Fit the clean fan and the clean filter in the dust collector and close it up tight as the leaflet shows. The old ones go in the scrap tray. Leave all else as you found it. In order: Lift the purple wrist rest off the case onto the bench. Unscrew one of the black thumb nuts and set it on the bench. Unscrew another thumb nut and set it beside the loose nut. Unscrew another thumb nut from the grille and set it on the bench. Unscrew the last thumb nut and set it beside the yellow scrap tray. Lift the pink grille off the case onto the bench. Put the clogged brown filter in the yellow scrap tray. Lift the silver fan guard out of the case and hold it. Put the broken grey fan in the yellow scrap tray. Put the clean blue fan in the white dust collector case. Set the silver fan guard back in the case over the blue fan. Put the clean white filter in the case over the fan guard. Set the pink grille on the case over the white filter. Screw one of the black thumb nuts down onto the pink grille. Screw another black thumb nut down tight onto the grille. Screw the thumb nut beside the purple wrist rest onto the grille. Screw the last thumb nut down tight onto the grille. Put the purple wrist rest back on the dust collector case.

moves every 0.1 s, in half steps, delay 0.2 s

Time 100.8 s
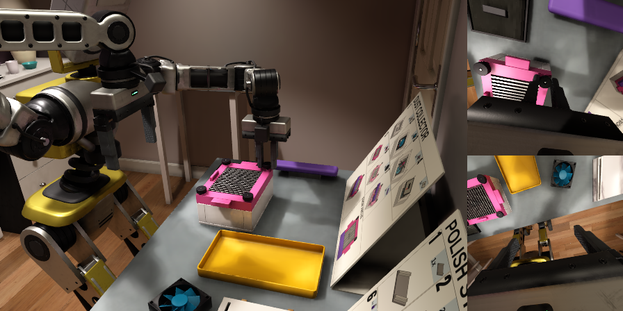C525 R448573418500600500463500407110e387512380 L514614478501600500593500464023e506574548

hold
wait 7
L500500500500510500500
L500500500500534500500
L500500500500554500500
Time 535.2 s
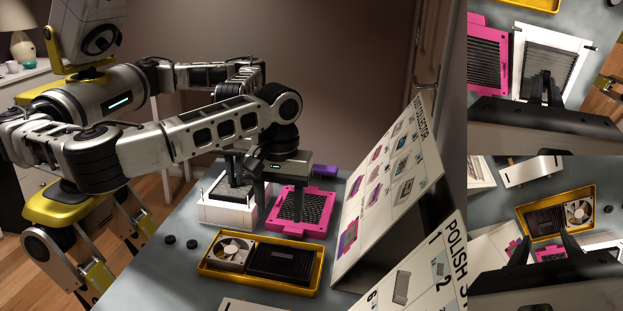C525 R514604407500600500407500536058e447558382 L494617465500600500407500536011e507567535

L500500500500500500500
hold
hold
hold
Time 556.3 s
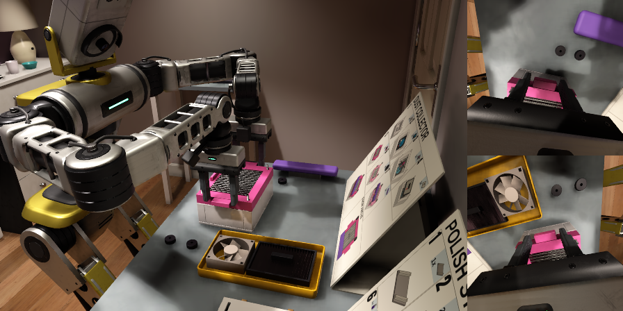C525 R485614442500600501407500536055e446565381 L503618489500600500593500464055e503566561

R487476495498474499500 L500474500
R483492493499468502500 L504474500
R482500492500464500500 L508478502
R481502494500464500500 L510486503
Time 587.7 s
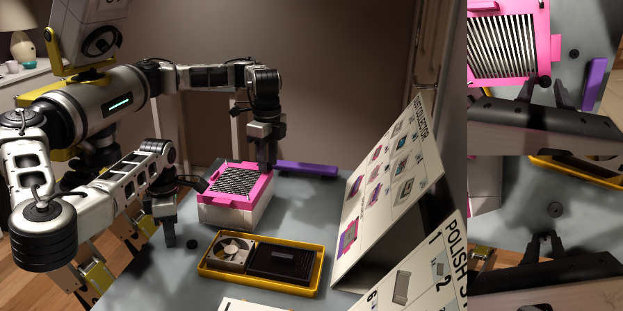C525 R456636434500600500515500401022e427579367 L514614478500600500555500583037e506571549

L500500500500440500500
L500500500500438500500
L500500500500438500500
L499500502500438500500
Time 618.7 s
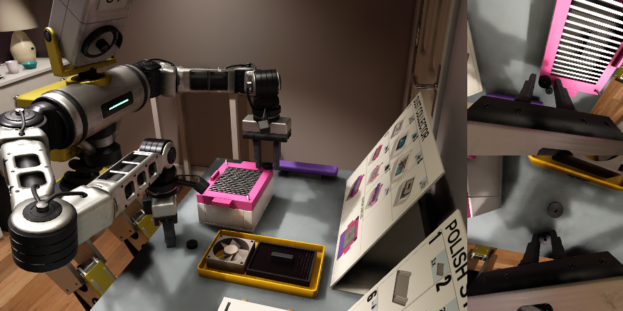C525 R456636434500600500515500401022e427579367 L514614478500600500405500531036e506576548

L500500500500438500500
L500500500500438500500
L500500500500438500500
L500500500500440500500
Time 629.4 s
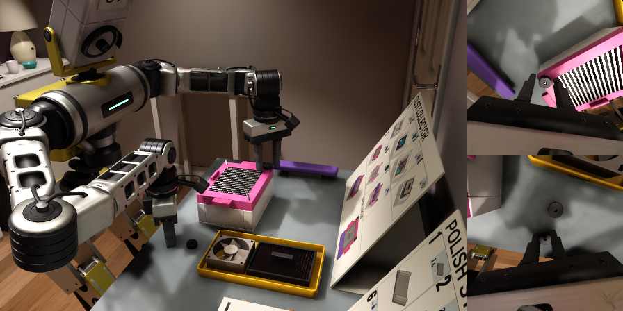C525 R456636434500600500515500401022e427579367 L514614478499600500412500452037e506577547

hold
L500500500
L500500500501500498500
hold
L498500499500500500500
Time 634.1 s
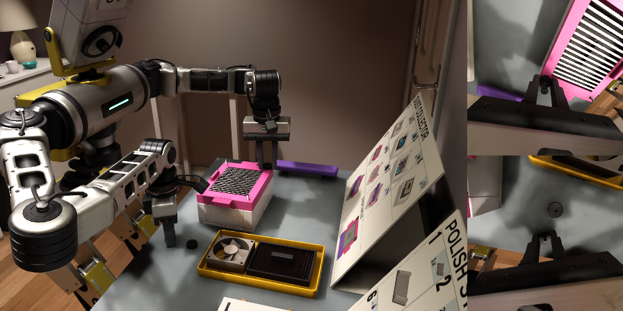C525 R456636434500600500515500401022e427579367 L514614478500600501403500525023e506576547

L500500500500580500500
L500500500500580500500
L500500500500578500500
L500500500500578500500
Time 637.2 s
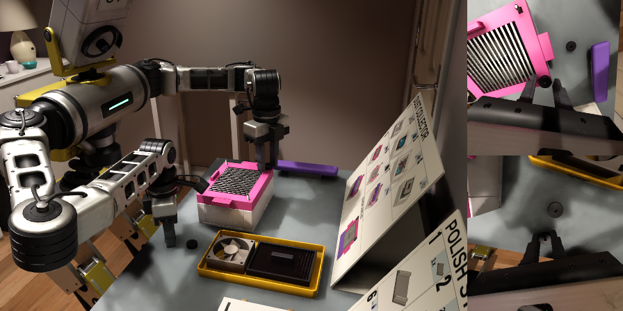C525 R456636434500600500515500401022e427579367 L514614478500600499579500561032e506574548

hold
L500500500500500500496
hold
hold
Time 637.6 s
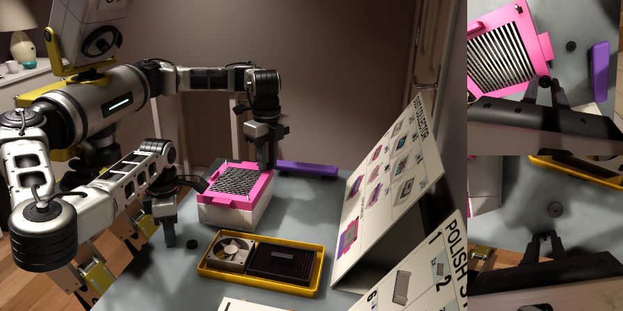C525 R456636434500600500515500401022e427579367 L514614478500600499579500561025e506574548

L500500500500500500496
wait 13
L500500500500500500514
hold
hold
hold
hold
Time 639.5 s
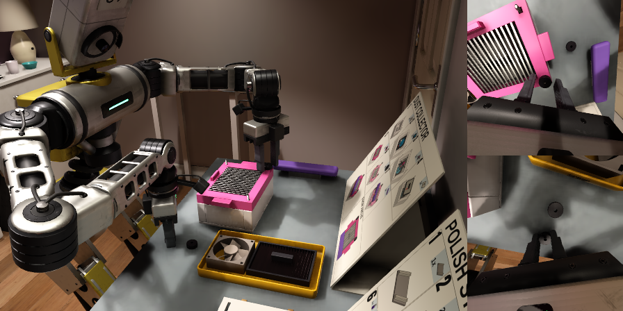C525 R456636434500600500515500401022e427579367 L514614478500600499579500561037e506574548

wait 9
L500500500500486500500
L500500500500462500500
L500500500500444500500
L500500500500438500500
L500500500500438500500
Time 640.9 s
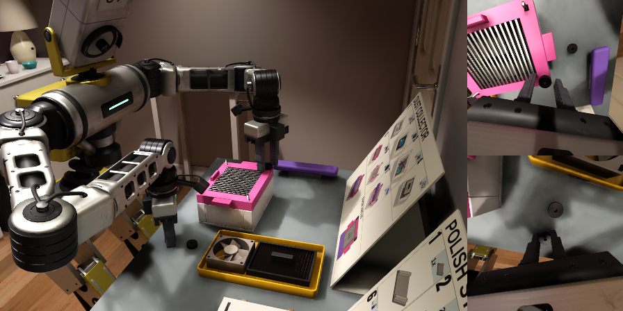C525 R456636434500600500515500401022e427579367 L514614478500600499570500571037e506574548

L500500500500440500500
L500500500500440500500
L500500500500438500500
L500500500500438500500
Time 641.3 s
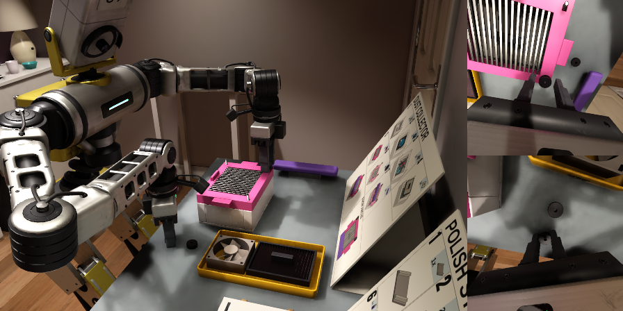C525 R456636434500600500515500401022e427579367 L514614478501600500531500595037e506575548

L500500500499438502500
L500500500499440502500
L499500502500440500500
L500500500500438500500
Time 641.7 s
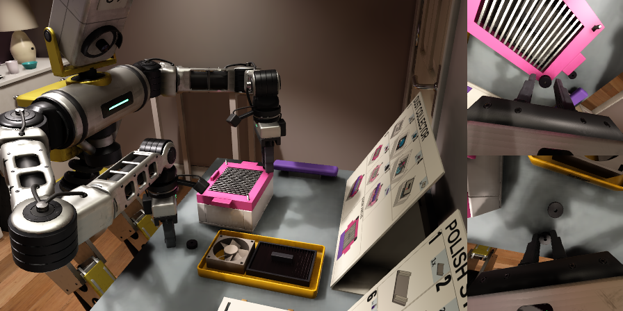C525 R456636434500600500515500401022e427579367 L514614478500600500485500599037e506575548

L500500500500438500500
L500500500500438500500
L500500500500440500500
L500500500500440500500
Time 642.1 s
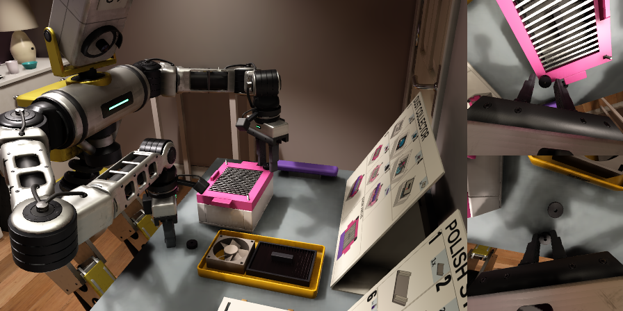C525 R456636434500600500515500401022e427579367 L514614478500600500442500581037e506576548

L500500500500438500500
L500500500500438500500
L500500500500440500500
L500500500500440500500
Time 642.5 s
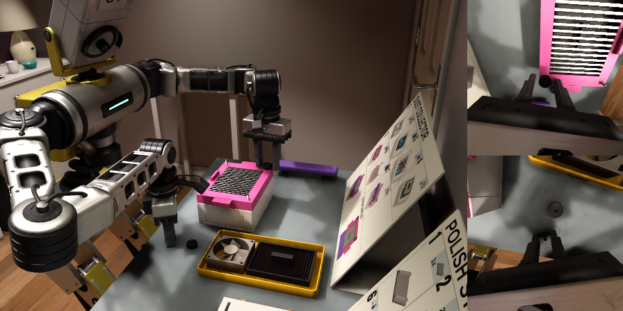C525 R456636434500600500515500401022e427579367 L514614478500600500412500547037e506576548

L500500500500438500500
L500500500500438500500
L500500500500438500500
L501500498500438500500
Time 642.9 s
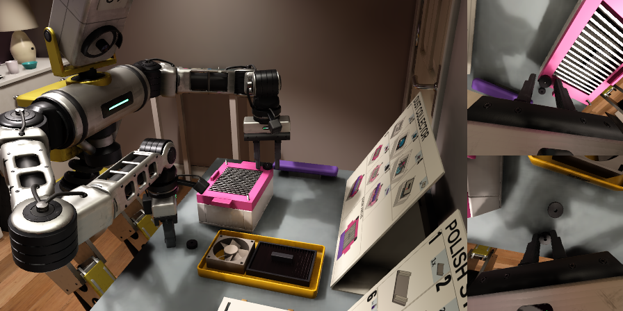C525 R456636434500600500515500401022e427579367 L514614478500600500400500502037e506577547

L501500498500440500500
L500500500500440500500
L498500499500452500500
hold
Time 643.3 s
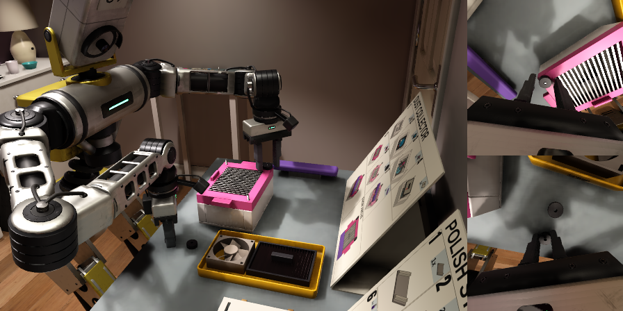C525 R456636434500600500515500401022e427579367 L514614478500600500410500457037e506578547

L500500500500496500500
hold
hold
hold
hold
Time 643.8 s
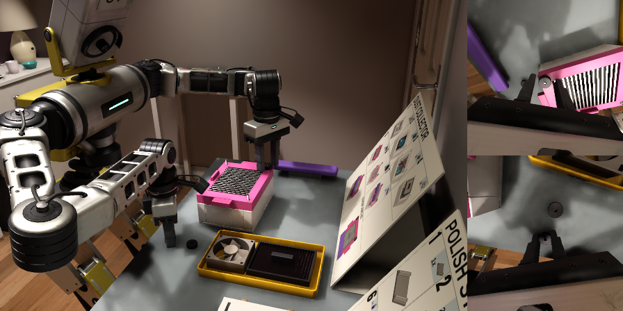C525 R456636434500600500515500401022e427579367 L514614478500600500421500439037e506578547

hold
L500500500500500500496
hold
L500500500500500500496
hold
L500500500500500500496
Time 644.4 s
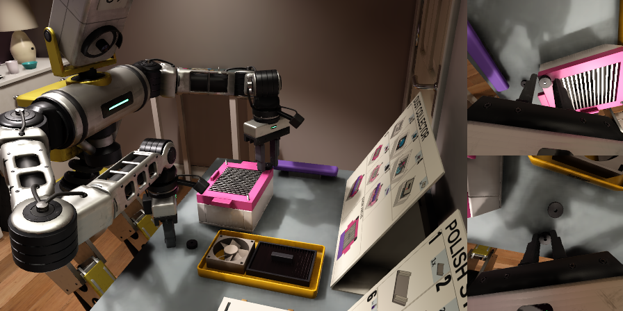C525 R456636434500600500515500401022e427579367 L514614478500600500421500439029e506578547

hold
L498500499500500500496
hold
L498500499500500500496
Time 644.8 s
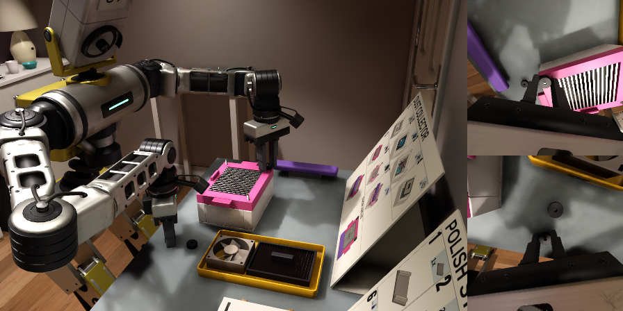C525 R456636434500600500515500401022e427579367 L514614478500600500421500439023e506578547

hold
L500500500500500500496
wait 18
L500500500500506500500
L500500500500518500500
L500500500500528500500
L500500500500528500500
L500500500500520500500
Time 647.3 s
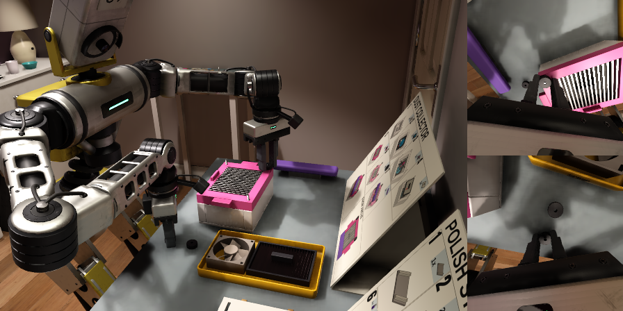C525 R456636434500600500515500401022e427579367 L514614478500600500416500446023e506578547

L500500500500514500500
L500500500500510500500
L500500500500510500500
L500500500500512500500
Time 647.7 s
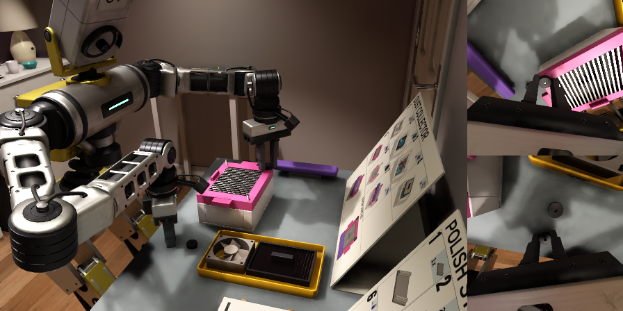C525 R456636434500600500515500401022e427579367 L514614478500600500409500458023e506578547

L500500500500512500500
L500500500500510500500
L500500500500510500500
L500500500500516500500
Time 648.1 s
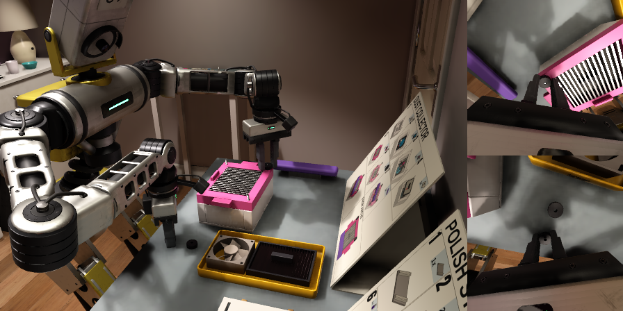C525 R456636434500600500515500401022e427579367 L514614478500600500406500465023e506578547

L500500500500524500500
L500500500498528499500
L500500500498530499505
L500500500500530500500
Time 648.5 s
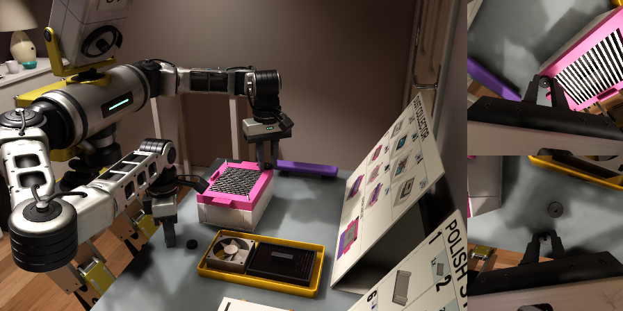C525 R456636434500600500515500401022e427579367 L514614478500600500402500479023e506577547

L500500500503530499500
L500500500501532498500
L500500500500532500500
L500500500500494500500
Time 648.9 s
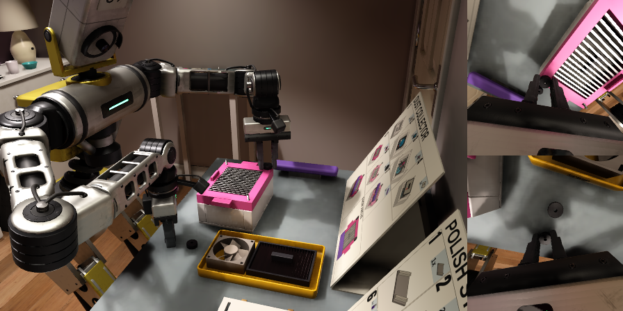C525 R456636434500600500515500401022e427579367 L514614478501600500400501501022e506577547

hold
hold
hold
hold
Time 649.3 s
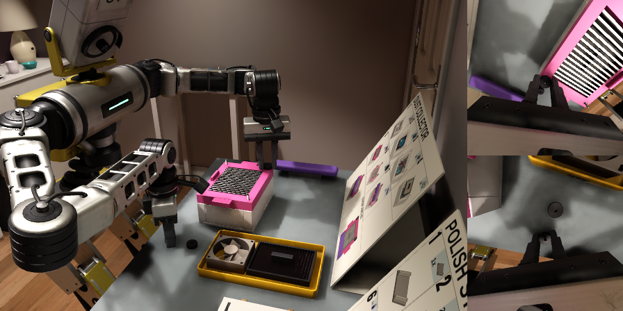C525 R456636434500600500515500401022e427579367 L514614478501600500400501502022e506577547

L500500500500500500515
hold
hold
hold
hold
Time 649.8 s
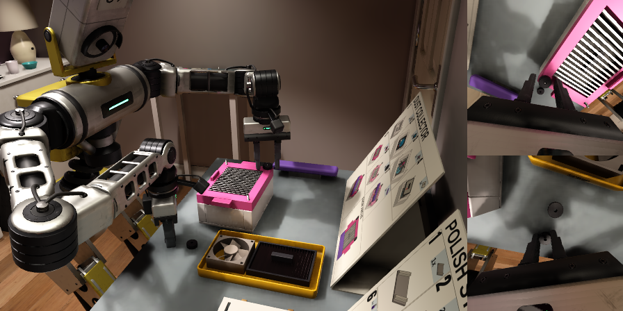C525 R456636434500600500515500401022e427579367 L514614478501600500400501502037e506577547

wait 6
L500500500500494500500
L500500500500472500500
L500500500500450500500
L500500500500440500500
L500500500500438500500
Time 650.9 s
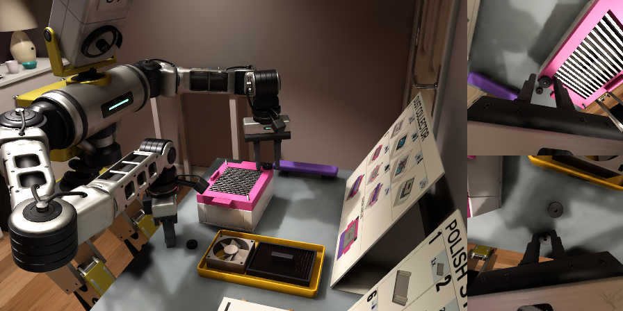C525 R456636434500600500515500401022e427579367 L514614478501600500400501493037e506577547

L500500500500438500500
L500500500500440500500
L499500502500440500500
L499500502500438500500
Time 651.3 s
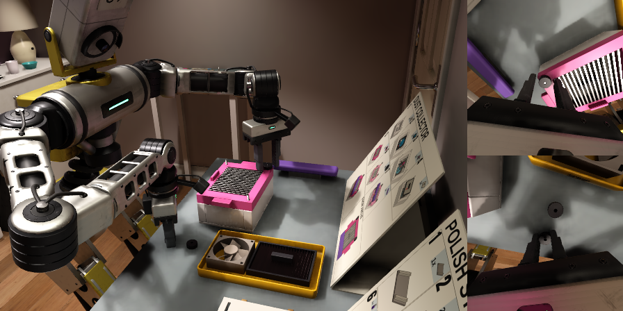C525 R456636434500600500515500401022e427579367 L514614478501600500414501449037e506578547

L500500500500444500500
L500500500500468500500
L500500500500490500500
hold
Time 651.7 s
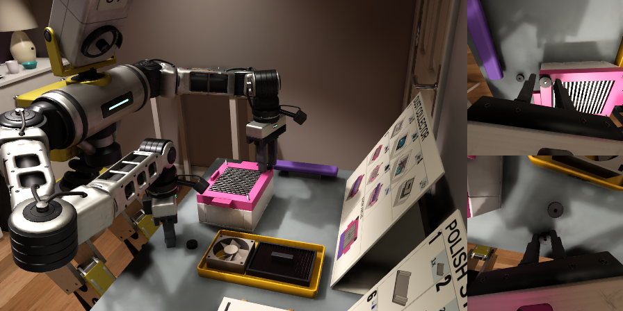C525 R456636434500600500515500401022e427579367 L514614478500600500444501417037e506579547

hold
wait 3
L500500500500500500496
hold
L500500500500500500496
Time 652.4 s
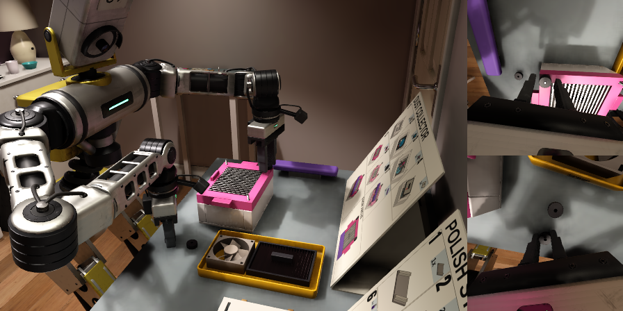C525 R456636434500600500515500401022e427579367 L514614478500600500448501415037e506579547

hold
L500500500500500500496
hold
L500500500500500500496
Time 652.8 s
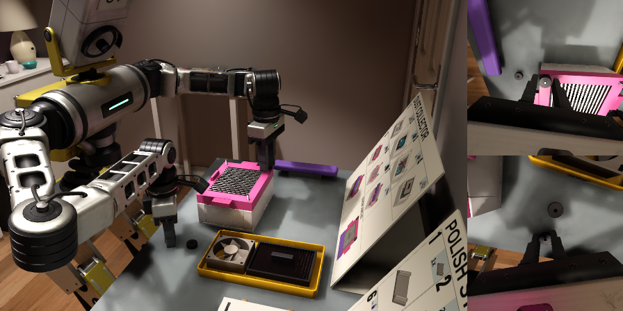C525 R456636434500600500515500401022e427579367 L514614478500600500448501415029e506579547

hold
L500500500500500500496
hold
L500500500500500500496
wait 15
L500500500500502500500
L500500500500510500500
L500500500500518500500
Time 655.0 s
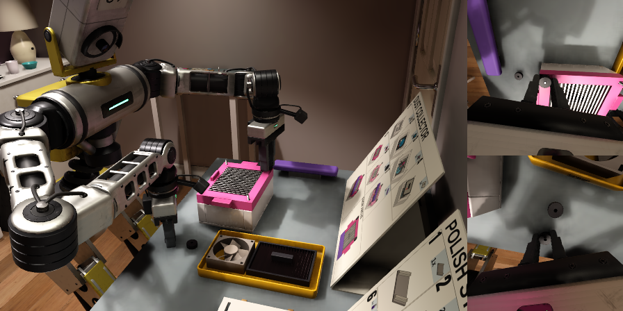C525 R456636434500600500515500401022e427579367 L514614478500600500448501415023e506579547

L500500500500520500500
L500500500500516500500
L500500500500510500500
L500500500500508500505
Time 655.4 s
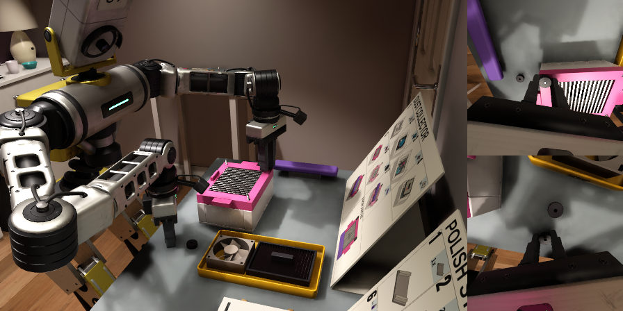C525 R456636434500600500515500401022e427579367 L514614478500600500438501421023e506579547

L500500500500508500500
L500500500500506500500
L500500500500506500500
L500500500500508500500
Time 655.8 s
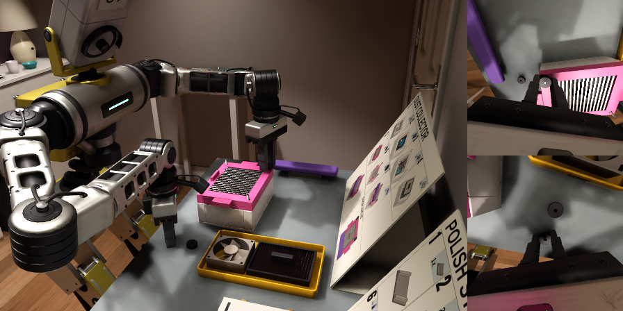C525 R456636434500600500515500401022e427579367 L514614478500600500434501425022e506578547

L500500500500508500500
L500500500500508500500
L500500500500514500500
L500500500500520500500
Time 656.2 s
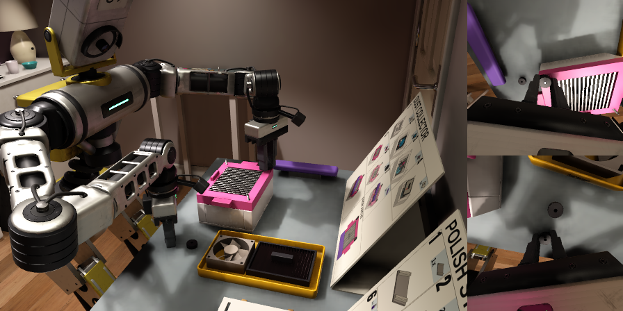C525 R456636434500600500515500401022e427579367 L514614478500600500430500429022e506578547

L500500500500520500500
L500500500500492500500
hold
hold
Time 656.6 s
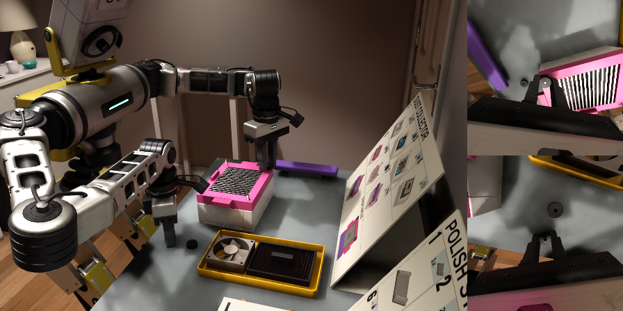C525 R456636434500600500515500401022e427579367 L514614478500600500423500436022e506578547

hold
hold
L500500500500498500515
hold
L500500500500500500500
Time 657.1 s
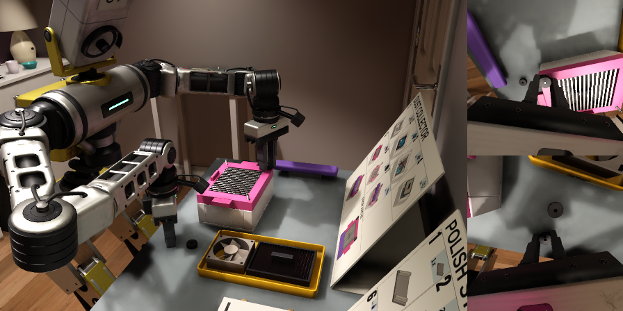C525 R456636434500600500515500401022e427579367 L514614478500600500427500432024e506578547

hold
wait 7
R500496500 L500490500e501482503
R500492500 L499478502
R500486500 L501464503e503462502
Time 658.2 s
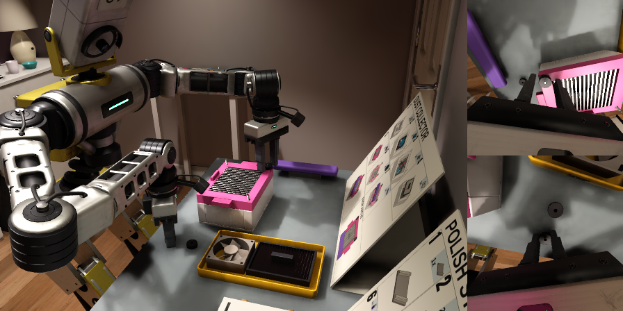C525 R456635434500600500515500401022e427579367 L514614478500600500427500432037e506578547

R502482501 L501460503500498500500e503454506
R502476501 L502468505500486500500e501456510
R499472502 L501484510500472500500e499466513
R498470499 L502494513500464500500e498474515
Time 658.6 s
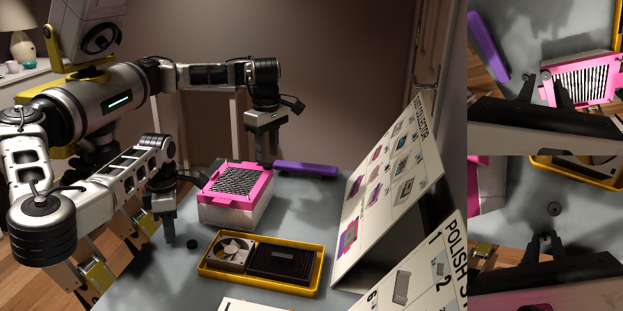C525 R456632434500600500515500401022e427577368 L514607478501600500428500430037e506570548

R498468499 L500498512500464500500
R499468497 L499500513500464500500
R502468497 L499502513500462500500
R503468499 L501502514500462500500
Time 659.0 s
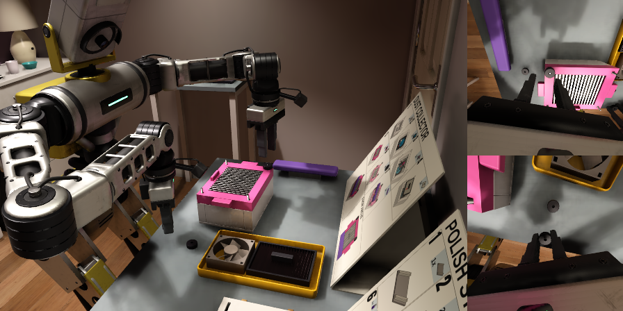C525 R456625434501600500515500401022e428573367 L514605481501600500449501414037e506565551

R502468501 L501502514500464500500
R502470501 L501502514500464500500
R502470501 L499502513500464500500
R500470500 L498500515500464500500
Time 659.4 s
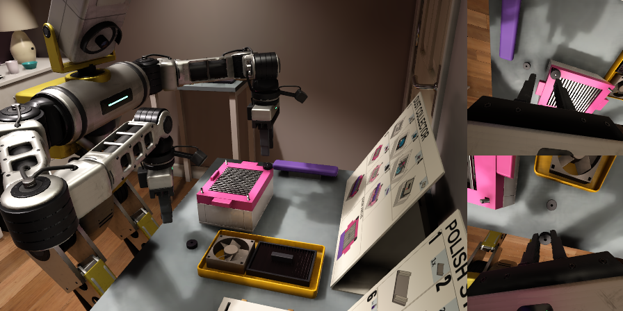C525 R456618434500600500515500401022e428570367 L515606484501600500475500403037e505565554

R500468500 L500500516499464502500
R500470500 L501500514499464502500
R502472504 L502500513500464500500
R505478507500496500500 L500500512500464500500
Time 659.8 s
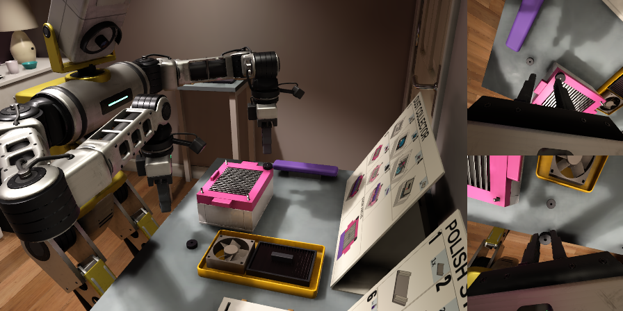C525 R456611434500600500515500401022e429566367 L515606488500600500502500400037e504566557

R507484511500492500500 L499500513500464500500
R514490515500490500500 L499500513500464500500e498492512
R520494518500488500500 L501498514500464500500
R520498521500484500500 L501500514500464500500
